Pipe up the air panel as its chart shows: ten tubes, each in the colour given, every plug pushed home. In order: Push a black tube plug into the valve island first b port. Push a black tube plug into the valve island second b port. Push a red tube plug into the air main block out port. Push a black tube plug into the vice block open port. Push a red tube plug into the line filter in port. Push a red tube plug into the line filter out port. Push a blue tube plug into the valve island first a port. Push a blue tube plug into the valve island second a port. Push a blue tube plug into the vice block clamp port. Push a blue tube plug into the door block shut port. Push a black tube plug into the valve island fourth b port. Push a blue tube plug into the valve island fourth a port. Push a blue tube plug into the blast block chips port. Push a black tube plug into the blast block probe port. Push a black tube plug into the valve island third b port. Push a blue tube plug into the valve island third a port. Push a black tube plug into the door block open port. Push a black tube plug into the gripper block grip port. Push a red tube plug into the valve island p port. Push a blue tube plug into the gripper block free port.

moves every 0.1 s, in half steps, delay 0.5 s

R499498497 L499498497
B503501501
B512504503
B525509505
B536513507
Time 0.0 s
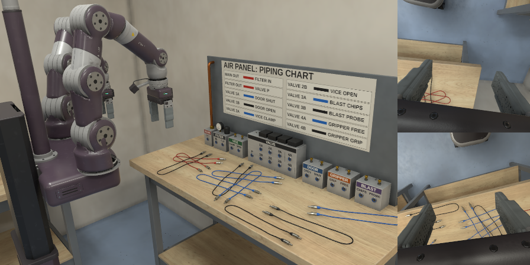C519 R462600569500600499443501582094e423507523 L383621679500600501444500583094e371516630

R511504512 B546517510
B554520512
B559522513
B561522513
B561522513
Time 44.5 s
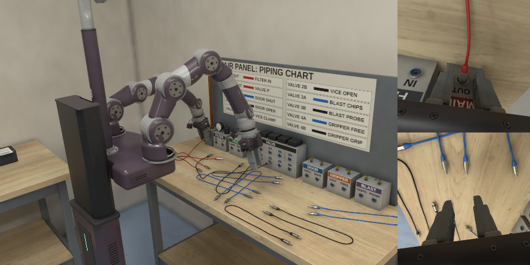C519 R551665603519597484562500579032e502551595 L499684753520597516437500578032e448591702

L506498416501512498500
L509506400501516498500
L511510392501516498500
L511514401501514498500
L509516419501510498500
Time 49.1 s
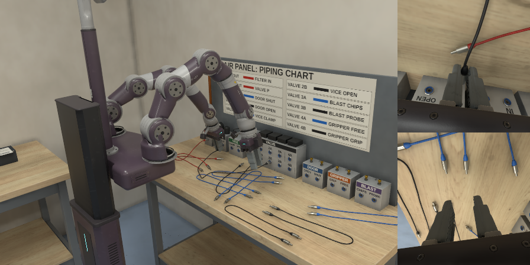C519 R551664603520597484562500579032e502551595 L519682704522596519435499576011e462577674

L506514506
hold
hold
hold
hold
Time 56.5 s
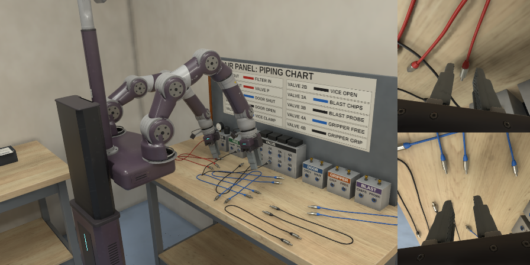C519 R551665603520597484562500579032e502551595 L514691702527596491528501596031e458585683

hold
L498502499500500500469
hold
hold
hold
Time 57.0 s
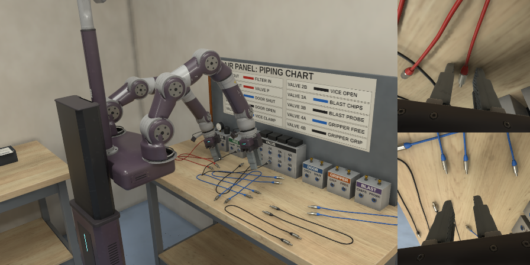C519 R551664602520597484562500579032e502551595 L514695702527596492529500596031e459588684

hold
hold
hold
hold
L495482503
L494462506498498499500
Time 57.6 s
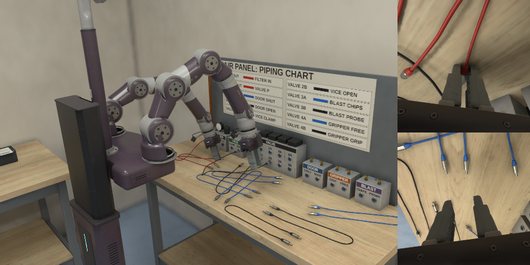C519 R551664602520597484562500579032e502551595 L514695702527596492529499596012e459588683

L491450516500488500500
L485450527500478500500
L478448541500466500500
L472450554500456500500
L467450565500446500500
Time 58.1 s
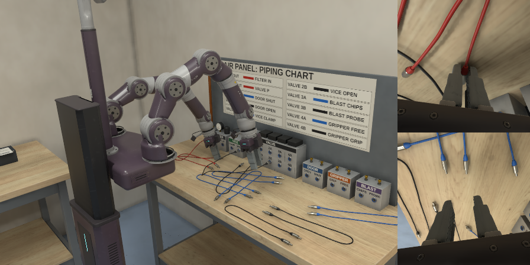C519 R551665603519597484562500579032e502551595 L514692703528596492529500596011e459587684

L465454571501440503500
L467458571501440503500
L474466567502446501500
L486480556500456500500
L498496546500466500500
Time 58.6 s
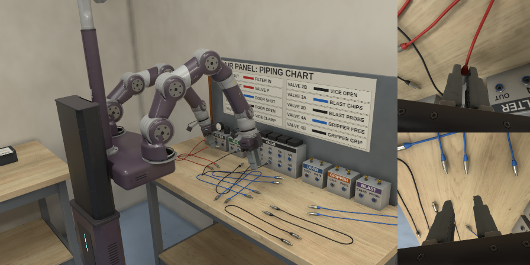C519 R551664603519597484562500579032e502551595 L509679713530596500501500600011e453575685

L510518535502470501500
L514536521502472501500
L513550513502476501500
L506554506503482499500
L501546503
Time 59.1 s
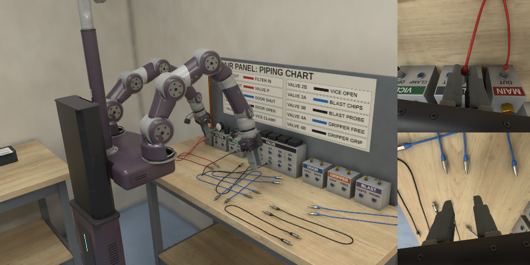C519 R551664603520597484562500579032e502551595 L503671730526596512455501589011e448570689

L498534499
L498518499500500500500
hold
L499498497
hold
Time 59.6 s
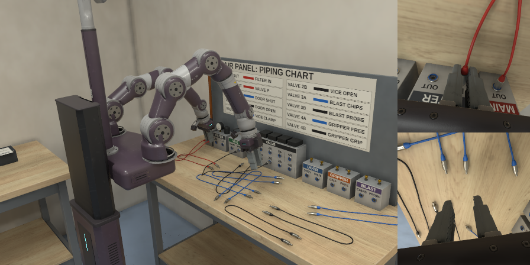C519 R551664603520597484562500579032e502551595 L506683735522596518437500578011e452580692

hold
hold
L503496503
L508496507501500498500
L510498507
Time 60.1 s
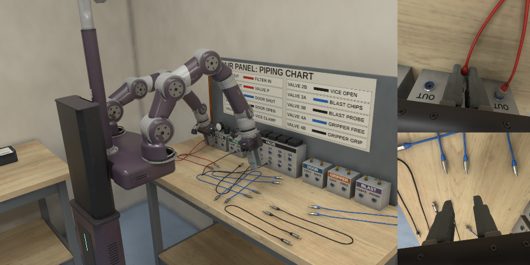C519 R551664603520597484562500579032e502551595 L506686735522596518437500578011e453584692

L510500507
L511498510
L510496509
L506496506
L505496504501500496500
L503496503
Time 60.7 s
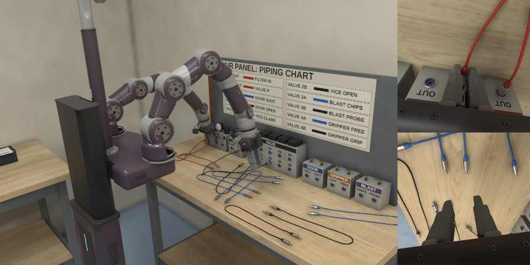C519 R551664603520597484562500579032e502551595 L508686736523596519437500578011e454585692

hold
hold
L506496506
L511496510503500497500
L517496514
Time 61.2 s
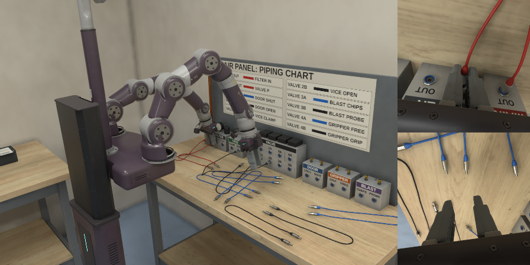C519 R550664603520597484562500579032e502551595 L509686738523596518437500578011e454588693

L520496517504500495500
hold
hold
L508496507503500497500
L503496503
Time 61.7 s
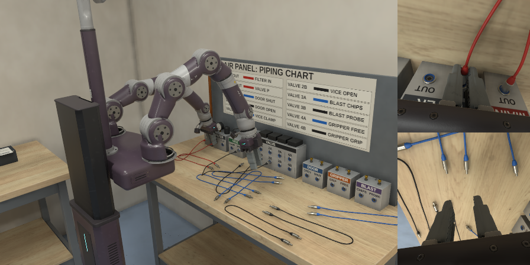C519 R550664602520597484562500579032e502551595 L510686738523596518437500578011e455589693

L498496499501500498500
L495498496
hold
hold
L495498496499500502520
hold
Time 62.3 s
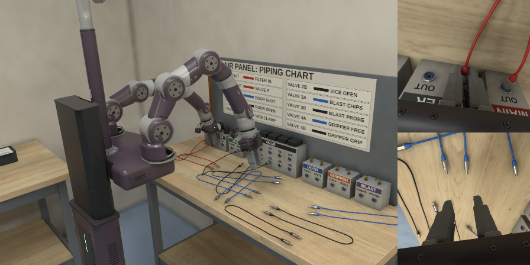C519 R551664603520597484562500579032e502551595 L511686739523596519437500578011e455590693

L497496497
hold
L498494499
L490482491
L485466482500504500500
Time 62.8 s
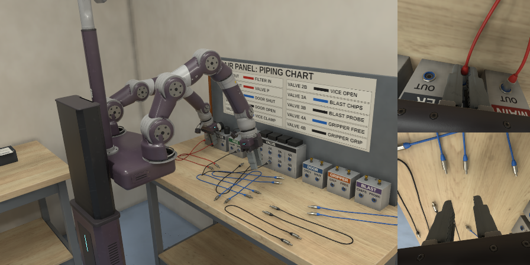C519 R551664603520597484562500579032e502551595 L511686739523596518437500578019e455589693

L483462469500514500500
L486466458500526500500
L492476445498538499500
L497482436498548499500
L500492429500558500500
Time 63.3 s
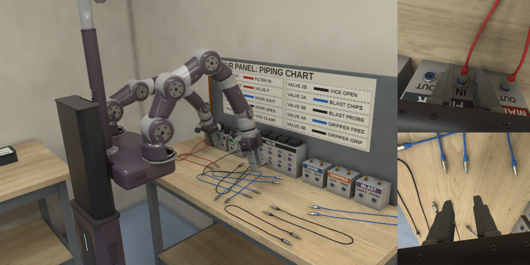C519 R551665603519597484562500579032e502551595 L510685738523596518437500578031e454587693

L501498425500566500500
L502502421498570499500
L502502423498570499500
L501502425497570501500
L502504423497572501500
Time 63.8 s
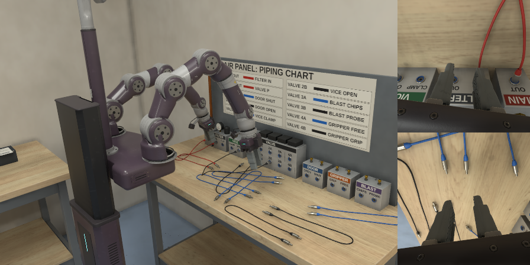C519 R551664603519597484562500579032e502551595 L508678726527595512460500592031e452575688

L502504423498572499500
L498506420498570499500
L497510423498562499500
L497516430498552499500
L498522449500538500500
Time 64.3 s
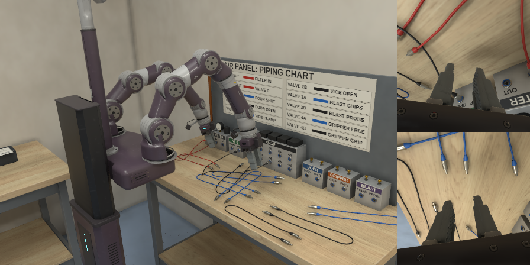C519 R551664603520597484562500579032e502551595 L509678706529596494521500598031e453573683

L498522472500522500500
L497514491498510499500
L497504497
hold
hold
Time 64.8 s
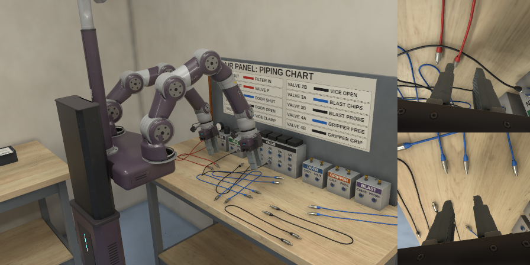C519 R551664603520597484562500579032e502551595 L509681686520596479572500570031e456574677

L501514498512500508492
L506528496524502516500
L508532496524502516500
L505528497519500512500
L501522498511500506500
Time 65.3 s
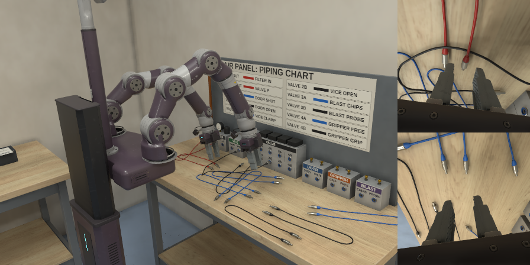C519 R551664603520597484562500579032e502551595 L509684683518596477579500562031e458577676

L498518499506500502500
L498512499502500501500
hold
hold
hold
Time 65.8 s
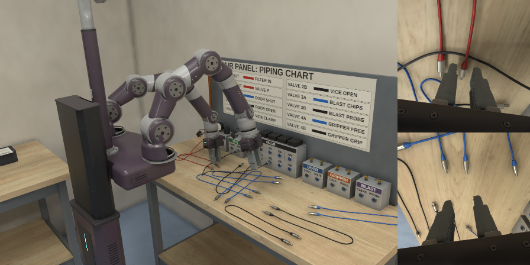C519 R551665602520597484562500579032e502551595 L511691682507599491579500561023e463582671

L496498501500500500476
hold
hold
L497498501
hold
hold
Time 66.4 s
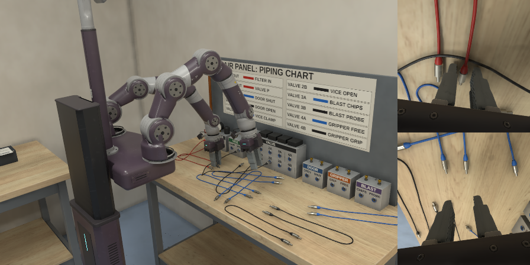C519 R551665603520597484562500579032e502551595 L511694682506600493579499561023e464585670

hold
L494478500
L487460500499500497500
L474456502497500497500
L460464502493500496500
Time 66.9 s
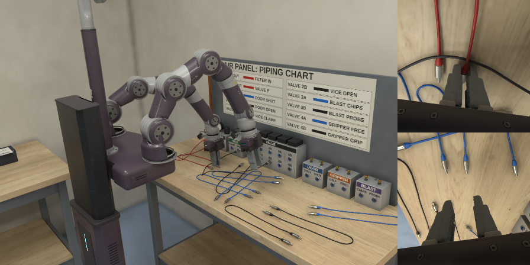C519 R551665603520597484562500579032e502551595 L511694682506600493579500561011e464585670

L444472505488500492500
L429480506484500491500
Re500502500 L420492508483500488500e458468539
L415502509481500488500
L420514508483500488500
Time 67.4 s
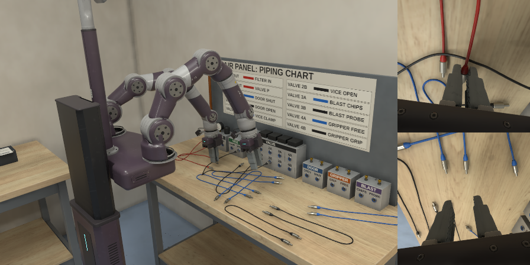C519 R551665602519597484562500579032e502551595 L508688682507599492579499561011e462578670

L429522505486500491500
L447528502491502495500
L461532502
L479532502499500497500
L489528501
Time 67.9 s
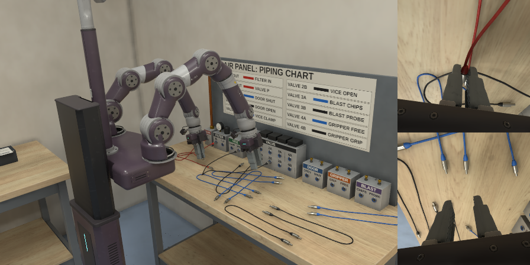C519 R551664603519597484562500579032e502551595 L491684684517596479579499562011e451569678

L494516498
hold
L498498499
hold
L498500499501500503508
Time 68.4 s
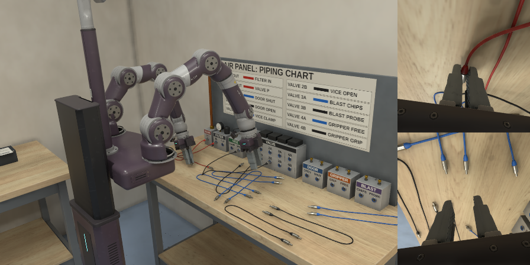C519 R551664603520597484562500579032e502551595 L478692685522593472579500561011e445574685

L497502501506500506500
L497504503510500507500
L497502501509500505500
L498500499504500501508
hold
